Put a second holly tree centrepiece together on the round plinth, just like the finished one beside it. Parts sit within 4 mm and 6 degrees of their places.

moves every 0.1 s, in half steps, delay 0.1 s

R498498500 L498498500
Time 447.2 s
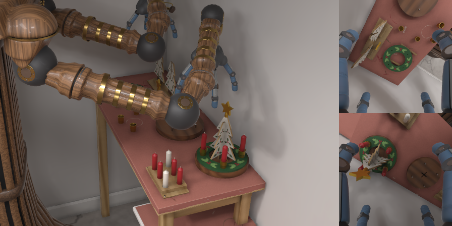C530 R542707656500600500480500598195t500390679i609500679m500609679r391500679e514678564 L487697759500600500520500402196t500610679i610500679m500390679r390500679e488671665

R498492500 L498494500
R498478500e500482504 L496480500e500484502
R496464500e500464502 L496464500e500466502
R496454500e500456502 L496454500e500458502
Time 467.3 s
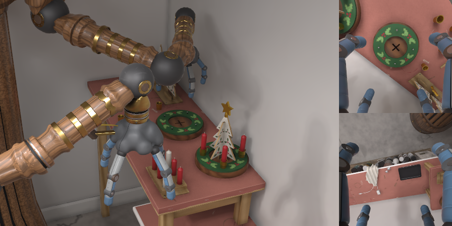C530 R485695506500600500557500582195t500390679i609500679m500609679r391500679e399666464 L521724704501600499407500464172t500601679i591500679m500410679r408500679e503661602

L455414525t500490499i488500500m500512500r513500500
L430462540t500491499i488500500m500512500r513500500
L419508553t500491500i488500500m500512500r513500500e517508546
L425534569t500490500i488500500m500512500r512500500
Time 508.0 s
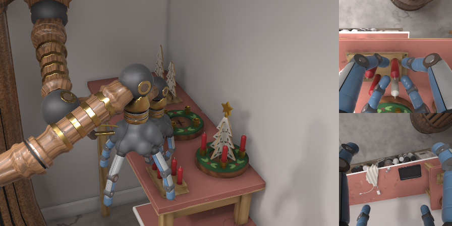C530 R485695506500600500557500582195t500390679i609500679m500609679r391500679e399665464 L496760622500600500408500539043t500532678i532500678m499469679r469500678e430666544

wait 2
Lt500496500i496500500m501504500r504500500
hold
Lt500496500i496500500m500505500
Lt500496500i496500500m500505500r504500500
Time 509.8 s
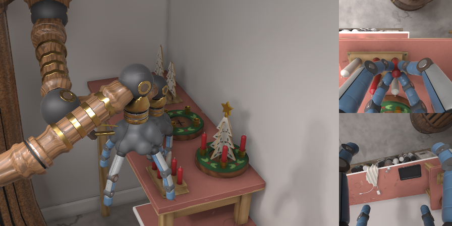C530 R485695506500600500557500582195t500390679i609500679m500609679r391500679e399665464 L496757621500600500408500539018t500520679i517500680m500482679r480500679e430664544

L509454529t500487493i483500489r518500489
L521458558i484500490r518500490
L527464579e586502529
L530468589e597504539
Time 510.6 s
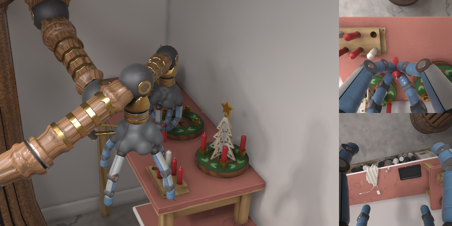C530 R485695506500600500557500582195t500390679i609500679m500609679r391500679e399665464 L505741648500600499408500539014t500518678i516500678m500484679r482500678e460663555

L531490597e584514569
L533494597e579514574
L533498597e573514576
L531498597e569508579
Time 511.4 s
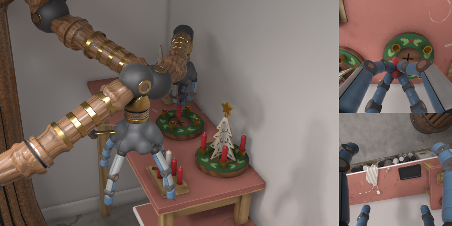C530 R485695506500600500557500582195t500390679i609500679m500609679r391500679e399665464 L520739691499600499408499539014t500518678i516500678m501484679r482500678e495666592

L530498589e539502582
L527500581
L524500570
L518504556
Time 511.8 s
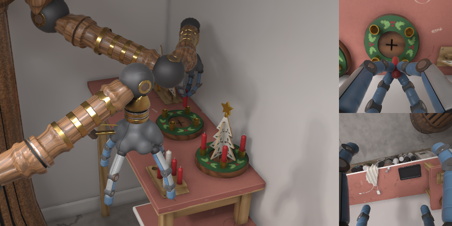C530 R485695506500600500557500582195t500390679i609500679m500609679r391500679e399665464 L527739712499600499408499539014t500518678i516500678m501484679r482500678e505667611

L512510537i486500492r517499491
L504518514e501506510
L498516500
hold
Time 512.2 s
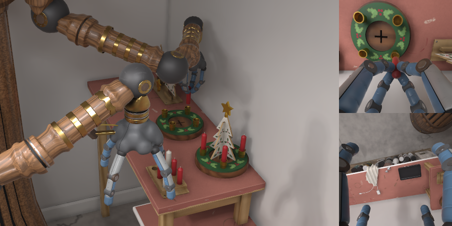C530 R485695506500600500557500582195t500390679i609500679m500609679r391500679e399665463 L530742720499600499408500539014t500518678i516500678m501484679r482500678e507668620

hold
hold
hold
Lm498521488
hold
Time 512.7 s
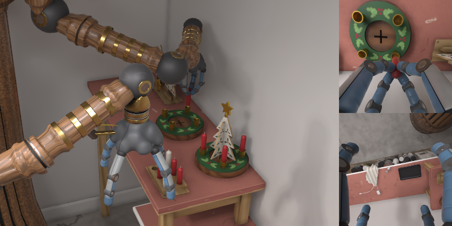C530 R485695506500600500557500582195t500390679i609500679m500609679r391500679e399665464 L530743720500600500408500539014t500518678i516500678m501484679r482500678e507669619

L496496496
Li487499493
hold
hold
L496500500
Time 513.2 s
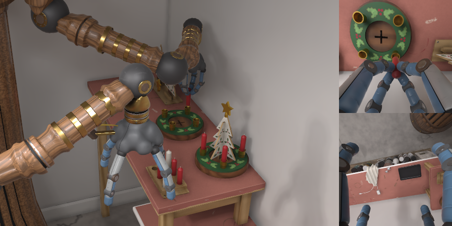C530 R485695506500600500557500582195t500390679i609500679m500609679r391500679e399665463 L530743720500600500408500539014t500518678i516500678m500484679r482500679e507669619

L496506500
L496508500
L496508498
L496508498
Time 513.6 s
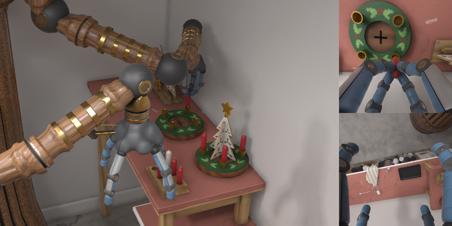C530 R485695506500600500557500582195t500390679i609500679m500609679r391500679e399665464 L530744720500600500408500539014t500518678i516500678m500484679r482500679e507669619

L498508498
L498508500
L498508500t500487493m498522487
L498508500
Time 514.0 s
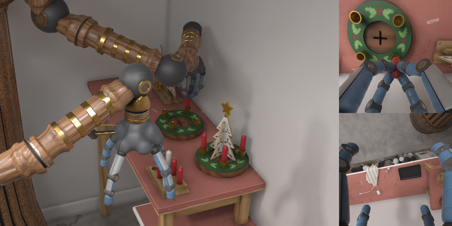C530 R485695506500600500557500582195t500390679i609500679m500609679r391500679e399665464 L530747720500600500408500539014t500518678i516500678m500484679r482500679e506671619

L498508498
L496508498
L496508500
L496508500
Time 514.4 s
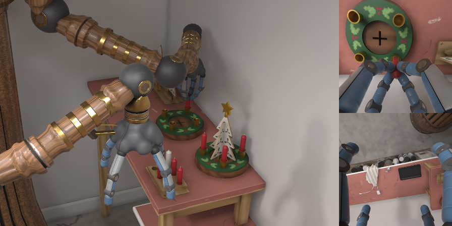C530 R485695506500600500557500582195t500390679i609500679m500609679r391500679e399665464 L530749720500600500408500539014t500518678i516500678m500485679r482500679e506672619

L496508500i488499494
L498506500
L498498500
hold
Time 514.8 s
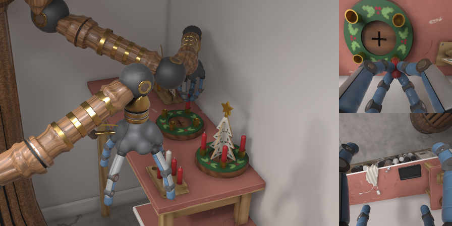C530 R485695506500600500557500582195t500390679i609500679m500609679r391500679e399665464 L530751720500600500408500539014t500518678i516500678m501485679r482500678e505673620

hold
hold
L496498498
hold
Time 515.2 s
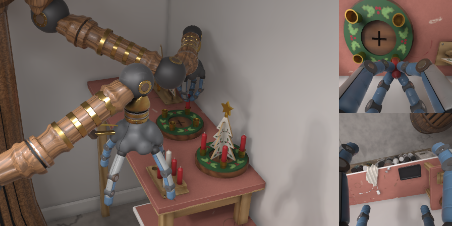C530 R485695506500600500557500582195t500390679i609500679m500609679r391500679e399665464 L530751720500600500408500539014t500518678i516500679m500485679r482500679e505673620

Lt501488494i490499495m498520488r515499492
Lt500495497i495500498m499510495r507500497
Lt500501500i501500500m500499500r499500500
hold
Lt500501500i502500500m500498500r498500500
Lt500502500i502500500m500498500
Lt500504500i504500500m500496500r496500500
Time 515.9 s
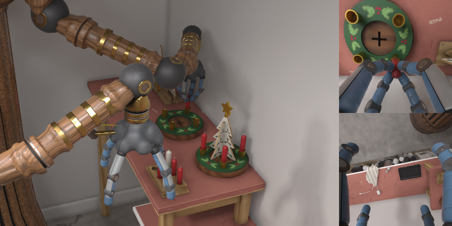C530 R485695506500600500557500582195t500390679i609500679m500609679r391500679e399665464 L530750720500600500408500539018t500520679i518500679m501482679r480500679e505673619

L498498500t500510500i511500500m500487500r491500500
Lt500510500i512500500m500487500r490500500
Li510500500
hold
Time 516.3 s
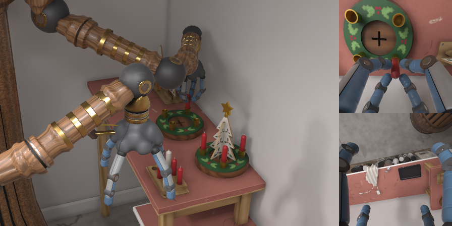C530 R485695506500600500557500582195t500390679i609500679m500609679r391500679e399665464 L530751720500600500408500539036t500528679i526500679m501473679r473500679e505673620

hold
hold
L496482500
L496460500
